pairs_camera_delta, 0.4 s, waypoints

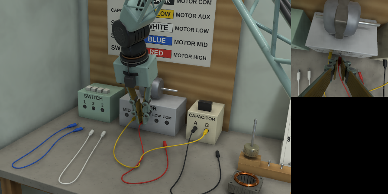R -11 72 1204, 10 80 59, 92 16 -36, 11. Camera 545, 3 -94 -34

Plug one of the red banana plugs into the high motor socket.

position x=+5 y=-4 z=+14 rotation rx=+0.2 ry=+0.0 rz=+0.0 grip=-11
